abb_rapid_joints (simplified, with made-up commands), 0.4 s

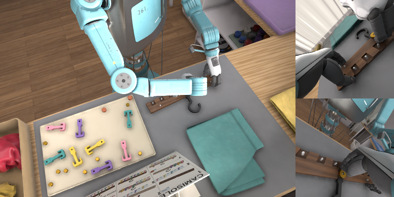R joints 58 23 -67 72 92 -84 -92, 426 -92 28, 0 0 -100, -67 75 0, 0, tips 20 52 119, 20 60 124, 4 54 122. L joints 29 12 -41 96 15 -68 16, 487 43 17, 0 0 -100, -88 47 0, 49, tips 20 -14 125, 20 -79 125, 4 -79 125. Torso joints 320. Base. Camera 651 -587 880, -34 35 -87, 77 63 -5
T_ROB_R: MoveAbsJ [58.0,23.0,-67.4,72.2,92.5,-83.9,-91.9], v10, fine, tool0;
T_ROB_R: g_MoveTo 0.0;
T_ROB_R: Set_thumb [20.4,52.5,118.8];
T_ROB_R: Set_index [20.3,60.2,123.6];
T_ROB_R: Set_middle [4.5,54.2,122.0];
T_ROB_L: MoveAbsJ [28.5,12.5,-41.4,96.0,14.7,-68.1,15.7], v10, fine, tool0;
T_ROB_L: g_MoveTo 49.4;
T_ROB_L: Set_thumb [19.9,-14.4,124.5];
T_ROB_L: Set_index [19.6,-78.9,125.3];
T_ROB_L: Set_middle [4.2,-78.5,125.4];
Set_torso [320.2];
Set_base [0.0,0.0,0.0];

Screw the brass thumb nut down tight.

T_ROB_R: MoveAbsJ [59.0,22.6,-67.5,71.9,93.0,-86.0,-93.5], v20, fine, tool0;
T_ROB_R: g_MoveTo 0.6;
T_ROB_R: Set_thumb [15.4,43.5,124.8];
T_ROB_R: Set_index [20.9,58.0,125.1];
T_ROB_R: Set_middle [4.5,52.4,125.0];
T_ROB_L: MoveAbsJ [28.5,12.5,-41.4,96.1,14.7,-68.1,15.7], v10, fine, tool0;
T_ROB_L: g_MoveTo 34.2;
T_ROB_L: Set_thumb [17.9,-49.4,115.5];
T_ROB_L: Set_index [19.3,-56.1,120.4];
T_ROB_L: Set_middle [4.3,-68.5,123.2];
